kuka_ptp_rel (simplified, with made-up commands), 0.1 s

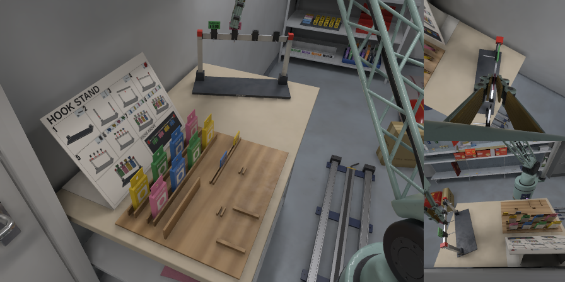R joints 50 45 51 12 80 -72, 713 -717 1131, 20 7 -98, 35 -94 0, 14. Torso joints 10. Base. Camera 293 427 1529, 31 -70 -64, -91 -42 1

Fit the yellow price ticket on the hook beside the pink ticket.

PTP_REL {A1 0.08, A2 0.07, A3 -0.79, A4 -0.01, A5 0.71, A6 0.07}
